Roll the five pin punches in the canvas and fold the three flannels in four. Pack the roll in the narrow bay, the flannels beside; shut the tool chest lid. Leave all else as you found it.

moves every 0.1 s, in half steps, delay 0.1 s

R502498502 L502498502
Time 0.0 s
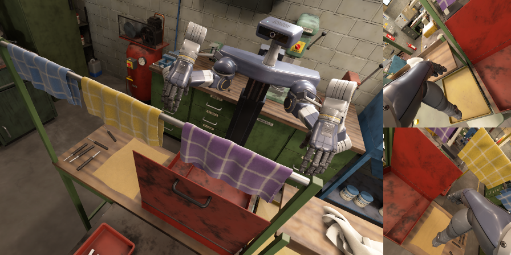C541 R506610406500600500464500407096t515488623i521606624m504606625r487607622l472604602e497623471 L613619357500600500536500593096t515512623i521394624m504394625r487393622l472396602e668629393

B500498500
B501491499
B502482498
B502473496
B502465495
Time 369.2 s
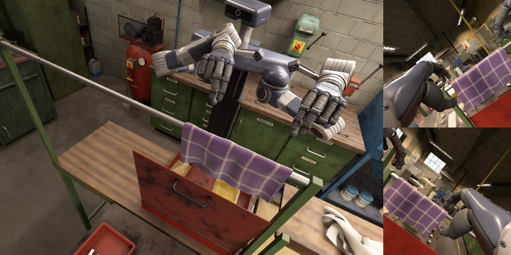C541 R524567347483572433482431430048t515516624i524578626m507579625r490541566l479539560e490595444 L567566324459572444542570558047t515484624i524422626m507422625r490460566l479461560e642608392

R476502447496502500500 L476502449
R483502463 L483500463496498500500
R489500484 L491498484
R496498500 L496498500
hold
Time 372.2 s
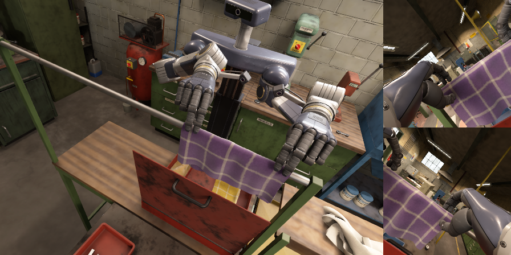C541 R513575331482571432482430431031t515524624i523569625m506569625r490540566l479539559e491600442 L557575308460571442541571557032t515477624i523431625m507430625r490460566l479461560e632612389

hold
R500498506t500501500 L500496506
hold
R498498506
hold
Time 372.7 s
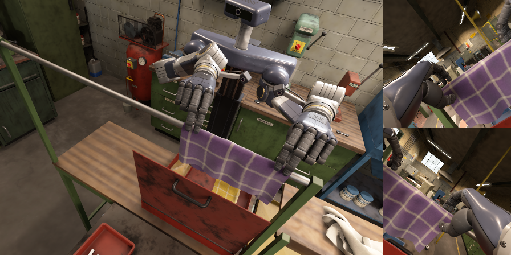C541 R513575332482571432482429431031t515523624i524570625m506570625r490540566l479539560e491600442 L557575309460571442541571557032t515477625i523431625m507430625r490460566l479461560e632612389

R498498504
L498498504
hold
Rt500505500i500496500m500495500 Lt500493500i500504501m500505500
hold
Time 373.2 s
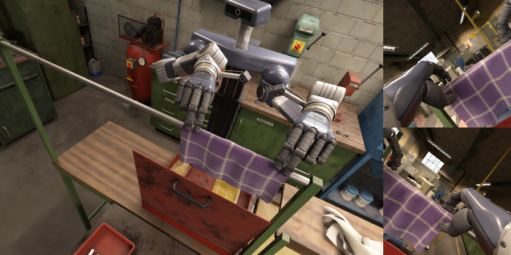C541 R513575332482571432482430431029t515525624i524569625m506569625r490540566l479539560e491600442 L557575309460571442541571557029t515475625i523431625m507431625r490460566l479461560e632611389

Rt500505500i500495500m500495500 Lt500494500i500505500m500505500
Rt500504500i500495500m500496500 Lt500497499m500501499
Rt500501500i499499500m500499500 Lt500493498i500505499m500504499r500500498l500500499
Rt500506499i499497499m500497499r500500499l500500499 Lt500499500i500501500m500501500r500501500l501500500
Rt501510497i499494498m500494498r500500497l500500497 Lt500496499i500502499m500502500r500500499l500500499
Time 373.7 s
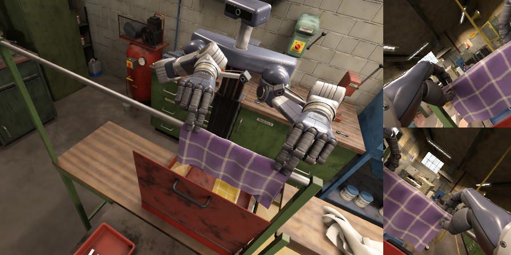C541 R513575332482571432482429432019t515531624i524565625m506564625r490540566l479539559e491600442 L557575309460571442541571558017t515469624i524437625m507437625r490460565l479461559e632612389

Rt501511497l501500497 Lt501491498i500504499m500503499r500499498l500500498
Rr500500497 Lt501488496i499506498m499505498r500500497
Rr500500497l501501497 Lt501489497r500500497l501500497
Ri499494499r500500497 Lr500500497
Rr500500497l500500498 Lm500503499r500500497l501499498
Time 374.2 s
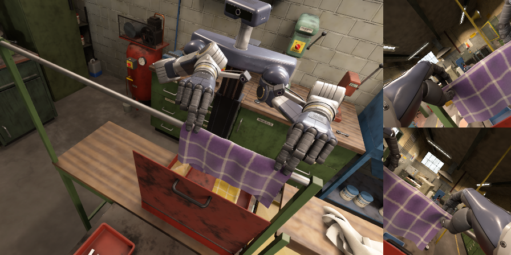C541 R513575332482571432482429432015t516534624i524564625m507563625r490540561l480540555e491600442 L557575309460571442541571558015t515468624i523438625m506439624r490460562l479461556e632612389

Rm499494498r500500497l500500498 Lr500500497l500500498
Rl500500498 Ll500500498
Rr500501498l500501498 Lr500499497l500500498
Ll500499498
Rr499501499l500501499
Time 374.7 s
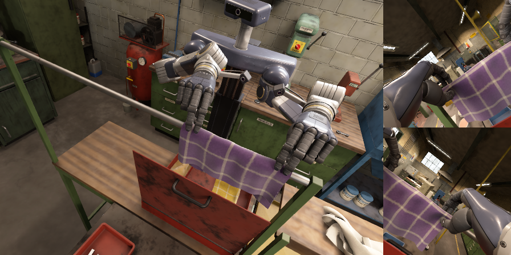C541 R513575332482571432482429432015t516534624i524564625m506563625r490541558l479540552e491600442 L557575309460571442541571558015t516468624i523438625m506439624r490459558l479460553e632611389

Rr499501499 Lr500499498l500499499
Rl500501499 Ll500499499
Rr500501499 Lr499499499
Rr500501499 Lr499498499l500499499
Rr500502499
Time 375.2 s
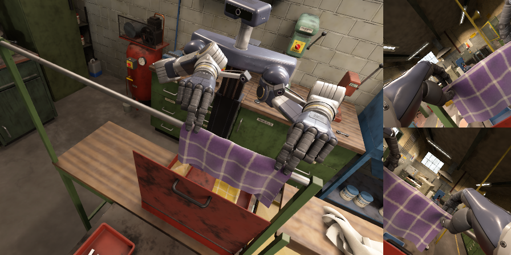C541 R513575332482571432482429432015t516534623i524564625m506563625r490542556l478542551e491600442 L557574309460571442541571557014t516468624i523438625m506439624r490458556l478459551e632611389

R498498506t500511497i499493498m500493497 L498498504t501487496i500506499m500504499r500499500
R500496508i499492498m500492497 L498496506t501486496
R500496508 L500494508e504492502
R500494508 L500492510i499507498m500505498
R500494510t500505498i500495498m500495498 L500492510500500500500t501486496
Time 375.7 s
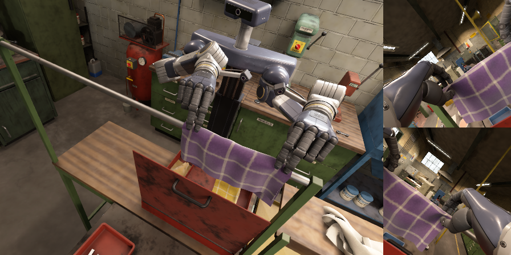C541 R514574332482571432482429432011t516536623i523562625m506561625r490543556l478542551e491599442 L558574310460571442541571557010t516465624i524440625m506440624r490457556l478458551e634610389

R500494508t500504499i500497499m500496499r500499502l500500502 L498494508
R498496506t500501500i500499500m500497500l500499502 L498496504i499504499m500503499
R500496506t500502500m500497499 L500496504t500495498
R500496508t500504499i500498500m500496499 L502494508
R500494510t500505498i500497499m500495498 L500492510t500494498i500504499
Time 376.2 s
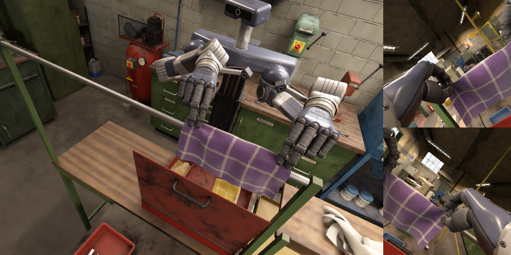C541 R514573334482571432482430431003t516541622i523558624m506558624r490542558l478541553e491599442 L558573311460571442541571558000t516458622i523443624m506443623r490457556l478458551e634610389

R502492510t500506498i499496499r500500499l500501499 L500492510m500503499
R502492510t500506498i499496499m500496498 L502492510
R502490512r500501498 L502490510i499504499
R502488512t501506498i500496499m500496499 L502488512t500493498
R502490512 L502490512
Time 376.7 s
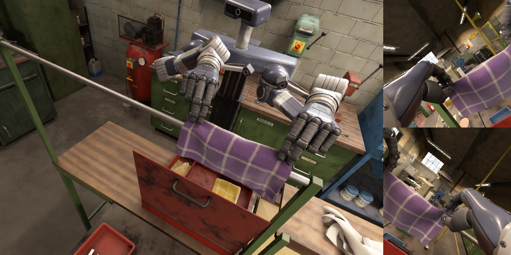C541 R515571335482571432482429431000t516542622i523557624m506556624r490543556l478542552e491598443 L559571312460571442541571558000t516457622i523444625m506444623r490457556l478458551e635609390

Rm499495498l501500499 Li499505498m500503499
Rt501507498i499496499 L500496506m500504499
hold
L498498504
Rt501508497i499495498m500495498
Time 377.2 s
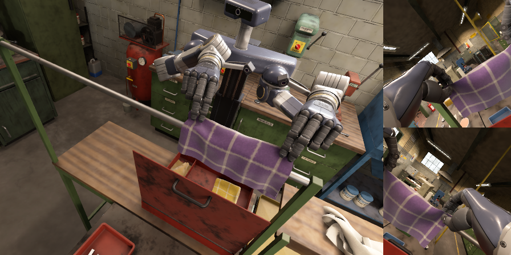C541 R515570336482571432482430431000t516542622i523557625m506556624r490543556l478542551e491597443 L559570313460571442541571558000t516457622i523444625m506444624r490457556l478458551e635608390

Lt500492497
hold
hold
hold
hold
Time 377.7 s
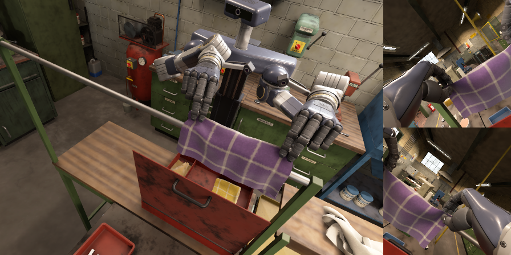C541 R515570336482571432482430431000t516542622i523557625m506556625r490543556l478542551e491597443 L559570313460571442541571558000t516457622i523444625m506444624r490457556l478458551e635608390

hold
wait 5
R502492510 L502492510
R505484518t501510496i499494498m500494497 L505484518t501490496i499506498m499505498
R509476528m500493497 L509476526
R511472534 L511470532i499507498
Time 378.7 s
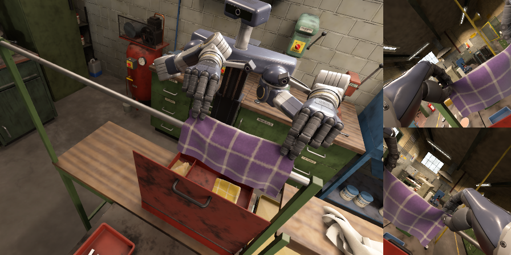C541 R516568338482571432482429431000t516542622i523557625m506556624r490543556l478542551e491596443 L560568315460571442541571558000t516457622i523444625m506444624r490457556l478458551e636607390

R513474538e496482508 L513472538m500505498e502494502
R514478540t501511496 L514478540e498504498
R514484544502500500500 L518484543502500498500t501489496m500505498e502504500
R518488547 L518490547504500498500e504506500
R518492551504500500500i499493498e498502500 L518492551504502498500e502510500
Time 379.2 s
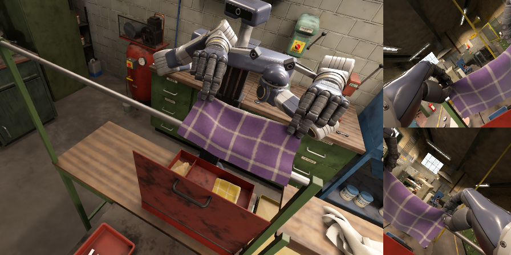C541 R520563348482571432482430431000t516542622i523557625m507556625r490543556l478542551e488592446 L565562325460571442541570558000t516457622i523444625m506445624r490457556l478458551e638607391

R516496553504500498500e502512496 L518496553504502498500m500506498e506508502
R514504553506500498500e496514498 L514504553
R506510554m499493497e486508505 L508510554504502496500i499507497
R496526556506502500500e472514509 L496526556506502496500t501488495i499508497
R484542557508502498500e462524511 L484542555506502496500
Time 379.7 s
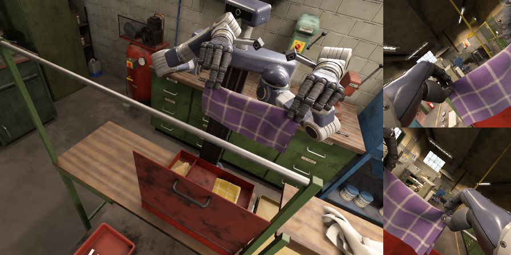C541 R524564362483574435481432429000t516541622i523556625m506555625r490543556l478542551e485595447 L569564338461574445544567560000t516458623i524444625m506445624r490457556l478458551e642610392

R470554549510500498500t501512496e455534516 L470554547506502494500
R460564542510500498500e451544520 L462562540508502494500
R455568536508500498500e451548522 L459566538508502496500
R457568536508502498500i499493497m500492496e453550524 L459566538508504496500
R459566538508502498500i499492497e457550528 L459566538506504494500
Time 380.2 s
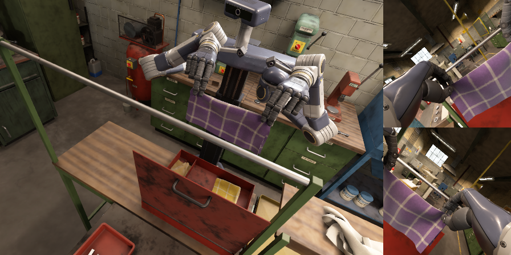C541 R515581373484579440479438424000t516542623i523557625m506556625r490543556l478542551e472607452 L560581350463579451547562563000t516458623i524445625m506445624r490457556l478458551e641617391

R459566538508500498500t501512495e459550532 L459566536506502494500
R457568534510500498500 L457566532506502496500
R453570530510502498500 L453566528506502496500
R451574524508502498500 L451574524506500496500
R449576520508500498500 L449576520506500496500
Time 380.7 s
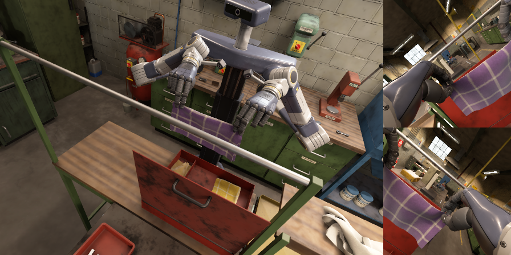C541 R503600382485583447477444420000t516541623i524556625m507555625r490543556l478542551e461622462 L548600358466583456551556565000t516458623i524445625m506445624r490457556l478458551e636626389

R447576516508500498500e470564553 L447578516508500496500e472530495
R444578512508500498500e474562557 L447578514506500496500e470528497
R444578512508500498500e480564557 L446578512506500496500e468530497
R446578512508500498500e486564557 L446578512506502496500
R446578510506500500500e492560558 L446576510506500496500
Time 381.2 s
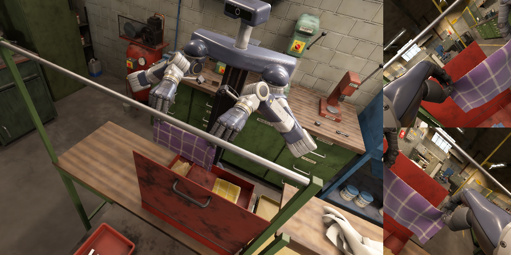C541 R488622386487587453476451416000t516541623i524556625m507555625r490543556l478542551e455640477 L533622362470587461553549569000t517458623i524445625m506445624r490457556l478458551e628634389

R446578508506500500500 L448576508506500496500
R448578504508500498500 L450578506506500496500
R450578500508500498500 L454578502504500496500
R460570494506500498500 L462570495504500496500e474526505
R470560489504500500500e507526520 L470560489504500496500e482518505
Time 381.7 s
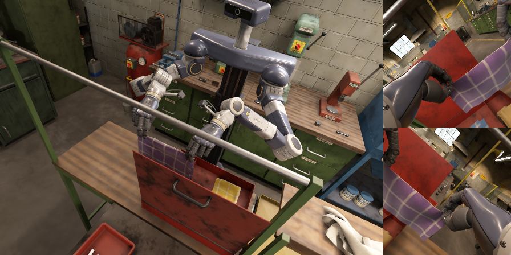C541 R473646386489590459475457413000t516541623i524556625m507555625r490543556l478542551e457654490 L518646363474590466556543571000t517458623i524445625m506445624r490457556l478458551e619643390

R475554483504500500500e506516512 L475554483504500498500e484518505
R475552479504500500500 L477552481504500498500
R477554479506500498500 L479552477504500498500
R479550479 L479550477504500498500
R485542483502500500500 L483542483
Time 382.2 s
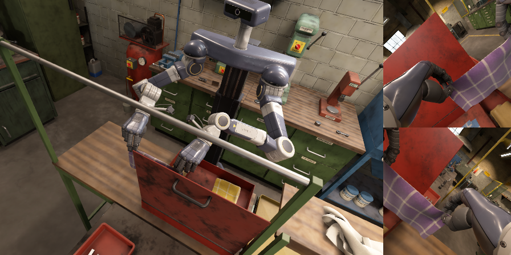C541 R467660381490592463475461411000t516541623i524556625m507555625r490543556l478542551e459659491 L512659358476592469557539573000t517458623i524445625m506445624r490457556l478458551e614648392

R490530490502500500500 L490530488502500498500
R496514496 L498514494
L500502500
L502498502
hold
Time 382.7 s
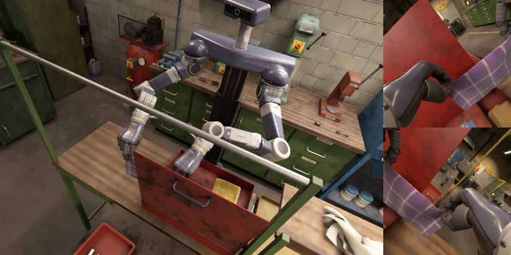C541 R464665379490593464475463411000t516541623i524556625m507555625r490543556l478542551e460660491 L510665355478593471557537573000t516458623i524445625m506445624r490457556l478458551e613649392

hold
hold
L504498500
R504498500
L504498500
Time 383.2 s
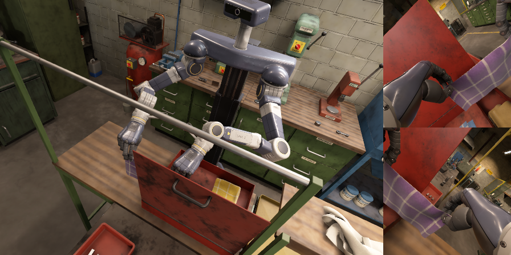C541 R465665379490593464475462411000t516541623i524556625m507555625r490543556l478542551e460660491 L510665355478593471557537573000t516458623i524445625m506445624r490457556l478458551e613649392

hold
hold
hold
hold
hold
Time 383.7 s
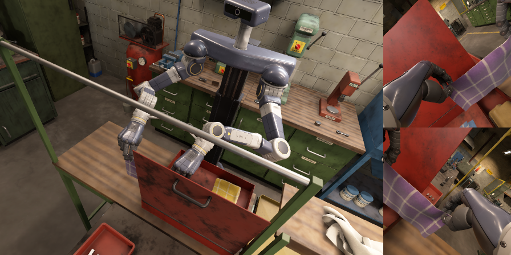C541 R465665379490593464475463411000t516541623i524556625m507555625r490543556l478542551e460660491 L510665355478593471557537573000t516458623i524445625m506445624r490457556l478458551e613649392

hold
hold
R504506506 L506506506498500502500
R506514510 L508516510e510508504
R511524516498500500500 L513524514
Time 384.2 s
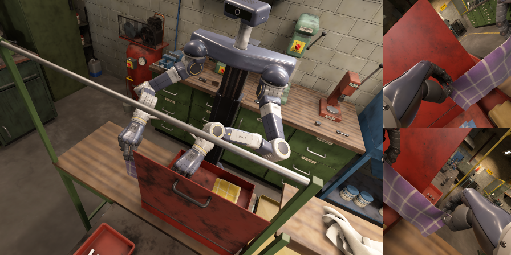C541 R465667380490593464475462411000t516541623i524556625m507555625r490543556l478542551e461661492 L511667356477593470557538573000t517458623i524445625m506445624r490457556l478458551e614650393

R513530518e511524522 L515530517498500502500
R515532521498500502500e513524524 L515534521
R515534523498502502500e519528527 L515532521498500502500
R515534525496500500500e523532529 L515528523
R515534527e523534531 L517528527498500502500
